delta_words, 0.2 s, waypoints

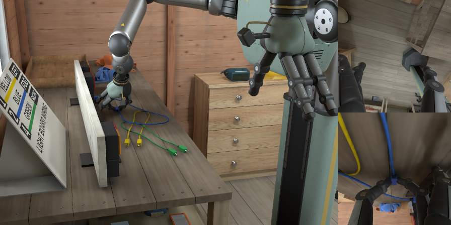R -201 520 1507, -17 87 47, -94 -1 -34, 8, tips 0 -15 144, 23 85 141, 0 10 145, -23 87 141. L 196 216 681, 0 100 0, -40 0 92, 126, tips 0 76 145, 23 -101 130, 0 -74 147, -23 -101 130. Base. Camera 541, 0 34 94, 100 -1 0

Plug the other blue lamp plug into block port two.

R right 5 up 12 near 3 ccw 3 close 8t500521490i500493504m500470483r500499500 L right 0t500500500i500498498r500498498 B500500500
